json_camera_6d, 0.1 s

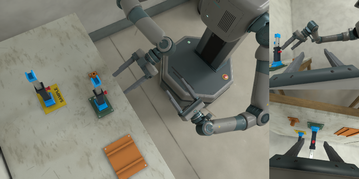R -62 -30 1104, -76 59 25, 52 80 -31, 88. L 196 -14 1184, -59 -80 -8, 76 -58 29, 90. Base. Camera 1914, 6 -39 -92
{"right": {"position": [-0.062, -0.030, 1.104], "rotation": [0.386, 0.107, 0.916, 0.517, 0.798, -0.311], "gripper": 0.088}, "left": {"position": [0.196, -0.014, 1.184], "rotation": [0.276, -0.112, -0.955, 0.760, -0.583, 0.288], "gripper": 0.090}, "base": [0.000, 0.000, 0.000]}

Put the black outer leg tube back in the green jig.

{"right": {"position": [-0.054, -0.037, 1.100], "rotation": [0.392, 0.103, 0.914, 0.514, 0.799, -0.311], "gripper": 0.088}, "left": {"position": [0.196, -0.015, 1.184], "rotation": [0.276, -0.112, -0.954, 0.760, -0.583, 0.289], "gripper": 0.090}, "base": [0.000, 0.000, 0.000]}
